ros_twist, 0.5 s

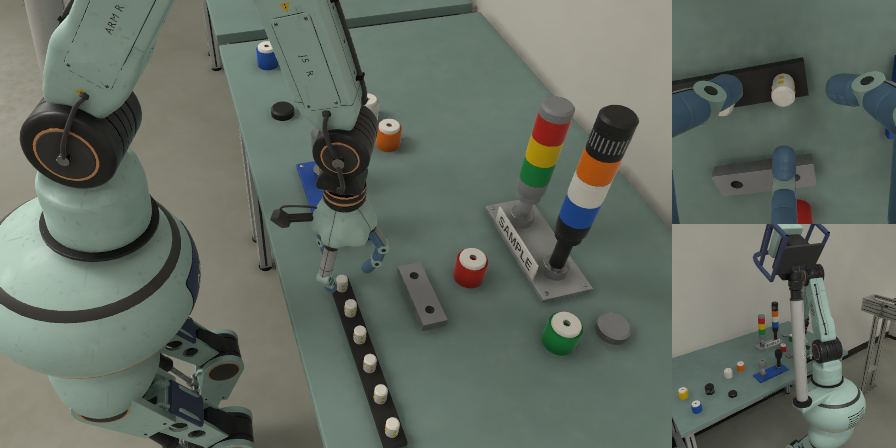R 297 -107 63, 0 0 -100, 63 77 0, 60, tips 0 -38 146, 33 19 146, -33 19 146. Base. Camera 134 -693 804, 17 66 -73, 97 -24 1

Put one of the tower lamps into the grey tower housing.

twist: {linear: {x: 0.000, y: -0.001, z: -0.053}, angular: {x: 0.00, y: 0.00, z: 0.00}}
gripper: {position: 0.025}
thumb: {thumb_x: 0.000, thumb_y: 0.010, thumb_z: 0.002}
index: {index_x: -0.009, index_y: -0.004, index_z: 0.002}
middle: {middle_x: 0.006, middle_y: -0.005, middle_z: 0.002}
cmd_vel: {linear: {x: 0.000, y: 0.000}, angular: {z: 0.000}}
